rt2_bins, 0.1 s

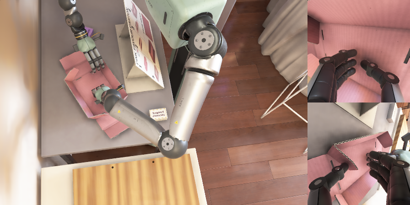R 383 -91 81, -8 71 -70, -8 70 71, 43, tips 0 -31 145, 23 31 147, 0 30 147, -23 31 147. L 418 40 24, 8 -50 -86, -11 85 -51, 7, tips 0 13 144, 23 -13 147, 0 -12 146, -23 -13 146. Base. Camera 534 605 1285, -24 -31 -92, -89 45 8

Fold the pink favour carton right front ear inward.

0 133 114 128 130 127 125 164 128 126 128 128 128 128 128 129 128 128 128 128 128 128 128 128 128 128 190 128 128 128 128 128 128 128 128 128 128 128 128 128 128 128
